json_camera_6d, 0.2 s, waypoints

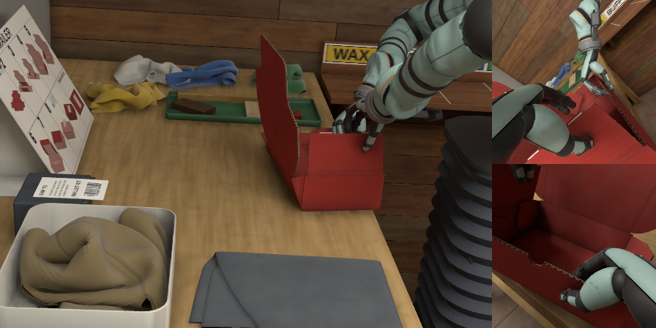R 224 -23 1594, 9 99 -9, -98 7 -20, 0, tips 14 35 104, 18 44 105, 3 45 105. L 216 -45 1415, -15 77 62, 28 63 -73, 49, tips 14 -22 105, 18 -83 105, 3 -83 105. Base. Camera 645, 7 -91 -40
{"right": {"position": [0.224, -0.023, 1.594], "rotation": [0.194, -0.108, -0.975, -0.977, 0.070, -0.203], "gripper": 0.000, "thumb": [0.014, 0.035, 0.104], "index": [0.018, 0.044, 0.105], "middle": [0.003, 0.045, 0.105]}, "left": {"position": [0.216, -0.045, 1.415], "rotation": [0.950, -0.061, 0.307, 0.275, 0.630, -0.726], "gripper": 0.049, "thumb": [0.014, -0.022, 0.105], "index": [0.018, -0.083, 0.105], "middle": [0.003, -0.083, 0.105]}, "base": [0.000, 0.000, 0.000]}

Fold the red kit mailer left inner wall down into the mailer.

{"right": {"position": [0.225, -0.018, 1.597], "rotation": [0.193, -0.104, -0.976, -0.977, 0.072, -0.201], "gripper": 0.000, "thumb": [0.015, 0.062, 0.089], "index": [0.016, 0.028, 0.097], "middle": [0.004, 0.036, 0.100]}, "left": {"position": [0.214, -0.045, 1.418], "rotation": [0.952, -0.056, 0.300, 0.266, 0.637, -0.724], "gripper": 0.045, "thumb": [0.014, -0.025, 0.104], "index": [0.018, -0.083, 0.105], "middle": [0.003, -0.083, 0.105]}, "base": [0.000, 0.000, 0.000]}
